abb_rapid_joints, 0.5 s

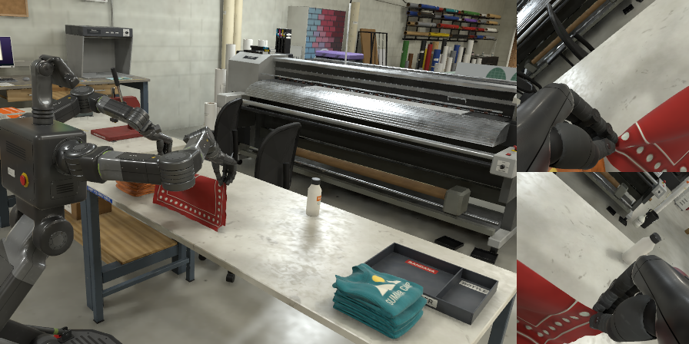R joints 110 74 -100 112 68 -62 45, 505 -353 200, 9 0 -100, 100 -2 9, 0, tips 14 39 126, 17 53 126, 4 51 127, -12 47 122, -28 49 109. L joints 110 18 -100 103 62 -78 89, 510 -7 203, 8 -1 -100, -100 2 -9, 0, tips 15 -42 125, 23 -48 125, 5 -49 126, -13 -47 122, -28 -49 110. Torso joints 279. Base. Camera -671 -1490 778, 74 60 -31, 65 -76 6
T_ROB_R: MoveAbsJ [109.5,73.8,-100.2,111.6,67.9,-61.7,44.9], vmax, fine, tool0;
T_ROB_R: g_MoveTo 0.0;
T_ROB_R: Set_thumb [14.2,38.7,125.7];
T_ROB_R: Set_index [16.9,53.2,125.7];
T_ROB_R: Set_middle [4.3,51.4,126.7];
T_ROB_R: Set_ring [-12.4,47.0,121.6];
T_ROB_R: Set_little [-27.9,48.9,109.3];
T_ROB_L: MoveAbsJ [109.7,18.4,-99.9,103.3,62.1,-78.3,89.2], vmax, fine, tool0;
T_ROB_L: g_MoveTo 0.0;
T_ROB_L: Set_thumb [14.9,-42.3,124.6];
T_ROB_L: Set_index [22.5,-48.0,124.9];
T_ROB_L: Set_middle [5.1,-48.6,125.7];
T_ROB_L: Set_ring [-12.9,-47.1,121.7];
T_ROB_L: Set_little [-27.9,-49.3,109.5];
Set_torso [278.6];
Set_base [0.0,0.0,0.0];

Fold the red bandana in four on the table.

T_ROB_R: MoveAbsJ [105.6,66.7,-100.3,100.9,69.3,-58.1,42.1], vmax, fine, tool0;
T_ROB_R: Set_thumb [18.5,70.1,111.9];
T_ROB_R: Set_index [19.3,37.3,119.3];
T_ROB_R: Set_middle [4.9,41.1,121.3];
T_ROB_R: Set_ring [-12.3,47.6,121.4];
T_ROB_R: Set_little [-27.8,48.8,109.3];
T_ROB_L: MoveAbsJ [105.8,16.5,-100.6,92.9,61.7,-73.7,82.3], vmax, fine, tool0;
T_ROB_L: Set_thumb [17.7,-68.5,112.5];
T_ROB_L: Set_index [18.9,-33.5,117.7];
T_ROB_L: Set_middle [5.1,-40.5,121.3];
T_ROB_L: Set_ring [-12.9,-47.6,121.7];
Set_base [0.2,0.0,0.0];
